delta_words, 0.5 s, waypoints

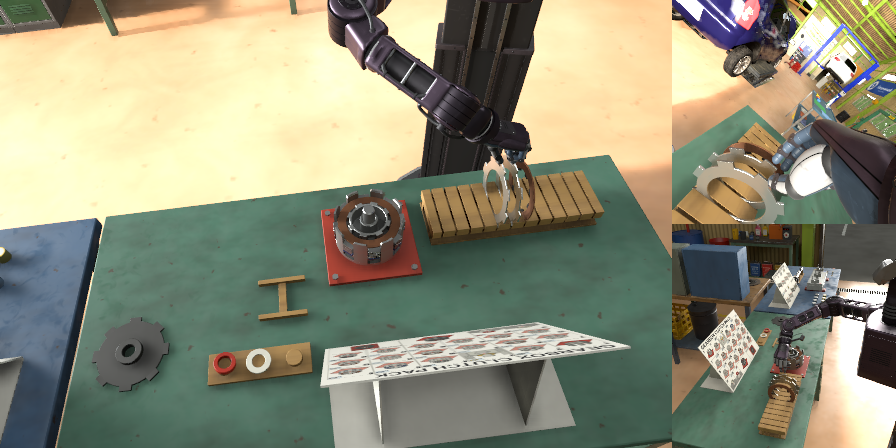R 292 717 654, 17 98 2, 98 -17 11, 11, tips 12 28 105, 20 52 106, 5 51 105, -8 33 55, -18 33 50. Base. Camera 912, -5 81 58, 100 6 0

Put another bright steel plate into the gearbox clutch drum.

R right 1 down 39 near 1 open 1t500500500m500500500r500500500l500500499 B500500500
